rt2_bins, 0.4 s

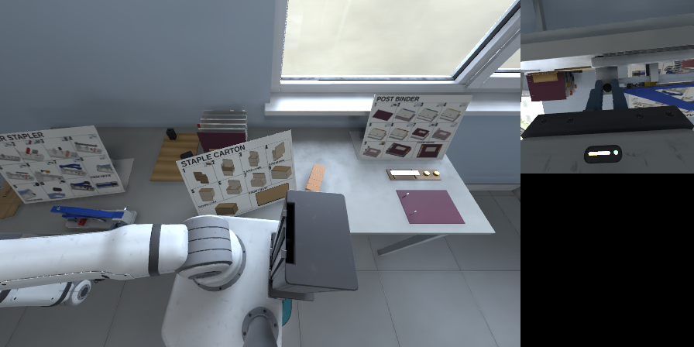R 494 -90 51, 6 -94 -35, 100 6 0, 14. Base. Head -85 58. Camera -70 81 793, 5 -53 -85, -100 -9 0

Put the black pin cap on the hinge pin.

0 128 126 128 128 128 128 235 128 128 128 128 128
